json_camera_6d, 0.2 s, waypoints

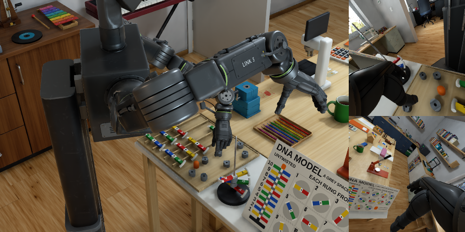R 294 -20 1139, 3 81 58, 98 -13 12, 81, tips 13 -10 103, 18 89 104, 3 89 105, -11 90 102, -24 88 86. L 152 124 1811, -20 81 55, -12 -58 81, 28, tips 12 -11 105, 13 -67 105, 5 -37 62, -8 -33 55, -18 -33 50. Base. Camera 1266, -4 -81 -58
{"right": {"position": [0.294, -0.020, 1.139], "rotation": [-0.178, -0.569, 0.803, 0.984, -0.131, 0.125], "gripper": 0.081, "thumb": [0.013, -0.010, 0.103], "index": [0.018, 0.089, 0.104], "middle": [0.003, 0.089, 0.105], "ring": [-0.011, 0.090, 0.102], "little": [-0.024, 0.088, 0.086]}, "left": {"position": [0.152, 0.124, 1.811], "rotation": [-0.973, -0.096, -0.210, -0.117, -0.580, 0.806], "gripper": 0.028, "thumb": [0.012, -0.011, 0.105], "index": [0.013, -0.067, 0.105], "middle": [0.005, -0.037, 0.062], "ring": [-0.008, -0.033, 0.055], "little": [-0.018, -0.033, 0.050]}, "base": [0.000, 0.000, 0.000]}

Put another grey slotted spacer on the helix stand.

{"right": {"position": [0.295, -0.019, 1.139], "rotation": [-0.177, -0.569, 0.803, 0.984, -0.130, 0.125], "gripper": 0.081, "thumb": [0.013, -0.010, 0.103], "index": [0.018, 0.089, 0.104], "middle": [0.003, 0.089, 0.105], "ring": [-0.011, 0.090, 0.102], "little": [-0.024, 0.088, 0.086]}, "left": {"position": [0.125, 0.143, 1.861], "rotation": [-0.959, -0.247, -0.136, 0.035, -0.582, 0.813], "gripper": 0.028, "thumb": [0.013, -0.011, 0.105], "index": [0.013, -0.068, 0.105], "middle": [0.005, -0.037, 0.062], "ring": [-0.008, -0.033, 0.055], "little": [-0.017, -0.032, 0.050]}, "base": [0.000, 0.000, 0.000]}
